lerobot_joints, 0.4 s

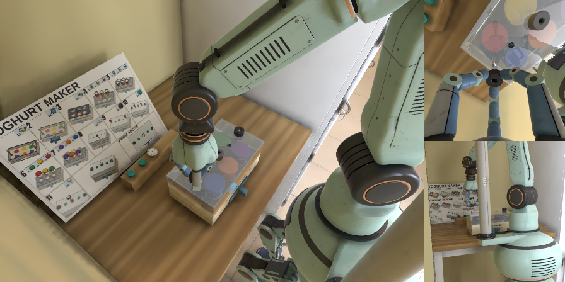R joints -33 0 125 -6 47 -155, 286 191 1005, 1 1 -100, -98 -22 -1, 23, tips 0 -19 145, 17 10 144, -17 10 145. Torso joints 255. Base. Camera 85 437 1527, 34 -53 -78, -81 -59 4
{"j1.pos": -33.4, "j2.pos": 0.4, "j3.pos": 125.1, "j4.pos": -6.4, "j5.pos": 46.7, "j6.pos": -155.3, "grip.pos": 16, "thumb_x.pos": 0.0, "thumb_y.pos": -19.1, "thumb_z.pos": 144.6, "index_x.pos": 16.8, "index_y.pos": 9.6, "index_z.pos": 144.3, "middle_x.pos": -17.0, "middle_y.pos": 9.5, "middle_z.pos": 144.7, "t1.pos": 255.0, "forward.pos": 0.0, "left.pos": 0.0, "turn_left.pos": 0.0}

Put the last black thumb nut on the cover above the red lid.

{"j1.pos": -33.1, "j2.pos": 1.0, "j3.pos": 125.2, "j4.pos": -6.6, "j5.pos": 46.0, "j6.pos": -157.1, "grip.pos": 5, "thumb_x.pos": 0.0, "thumb_y.pos": 0.3, "thumb_z.pos": 133.9, "index_x.pos": -7.6, "index_y.pos": -4.4, "index_z.pos": 127.6, "middle_x.pos": 8.2, "middle_y.pos": -4.7, "middle_z.pos": 127.7, "t1.pos": 255.0, "forward.pos": -0.1, "left.pos": 0.0, "turn_left.pos": 0.0}
